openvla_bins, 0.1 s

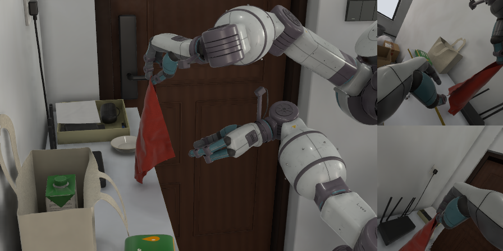R -90 -127 1361, -40 60 69, -55 -76 34, 0, tips 21 49 151, 27 67 153, 9 56 79. L 25 62 1411, -92 23 30, 20 -37 91, 20, tips 21 -30 153, 23 -86 155, 8 -54 93. Camera 1679, 1 -93 -37

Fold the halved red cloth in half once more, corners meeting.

128 128 128 128 128 128 0 128 128 128 128 128 128 128 128 128 128 128 128 128 128 128 43 128 128 128 128 128 128 128 128 128
